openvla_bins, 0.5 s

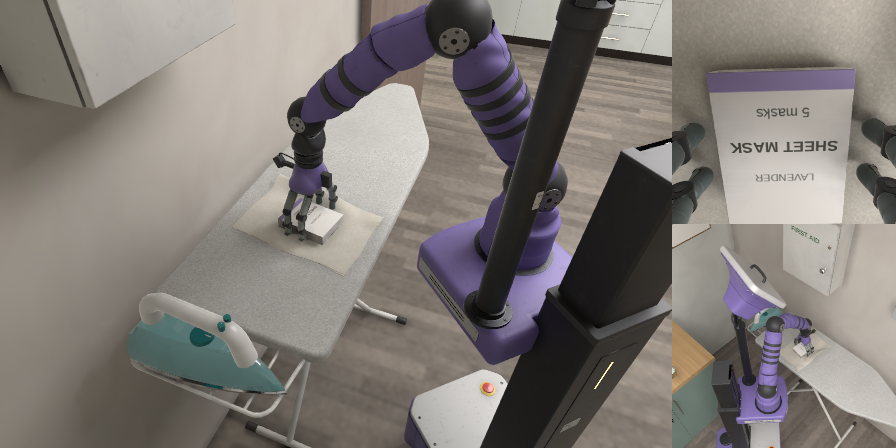R -57 -17 1090, 0 75 66, 52 -56 65, 110, tips 18 -63 147, 18 63 147, -18 63 147, -18 -63 146. Camera 1609, 0 -75 -66

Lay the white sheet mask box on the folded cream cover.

132 97 98 128 128 128 224 128 128 128 128 128 128 128 128 128 128 128 128
